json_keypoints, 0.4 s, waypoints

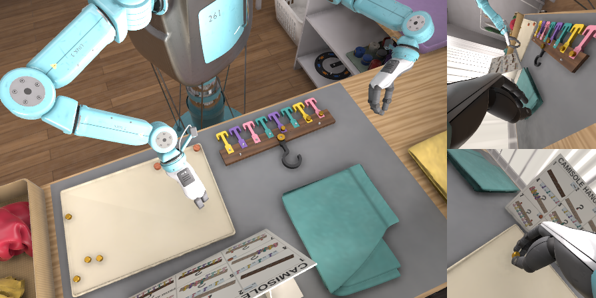R 368 -418 61, 1 0 -100, 95 -31 0, 7, tips 15 35 124, 24 58 125, 6 55 125. L 635 97 147, 44 -26 -86, 34 93 -10, 10, tips 15 -34 124, 21 -59 125, 4 -59 125. Base. Camera 651 -587 880, -34 35 -87, 77 63 -5
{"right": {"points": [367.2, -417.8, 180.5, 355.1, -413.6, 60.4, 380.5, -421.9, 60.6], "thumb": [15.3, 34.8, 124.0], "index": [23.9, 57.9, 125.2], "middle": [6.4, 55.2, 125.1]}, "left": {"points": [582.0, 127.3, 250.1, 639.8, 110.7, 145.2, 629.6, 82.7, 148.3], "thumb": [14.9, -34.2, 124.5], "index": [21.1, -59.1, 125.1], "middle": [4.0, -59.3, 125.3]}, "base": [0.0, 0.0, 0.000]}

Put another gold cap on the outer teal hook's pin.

{"right": {"points": [394.5, -263.7, 184.2, 385.3, -260.4, 64.1, 404.4, -266.6, 64.2], "thumb": [16.2, 42.2, 122.0], "index": [23.0, 53.6, 124.2], "middle": [6.2, 52.7, 124.1]}, "left": {"points": [581.8, 127.1, 250.1, 639.6, 110.6, 145.1, 629.3, 82.1, 148.3], "thumb": [14.7, -34.1, 124.2], "index": [21.2, -59.3, 125.2], "middle": [4.0, -59.1, 125.0]}}
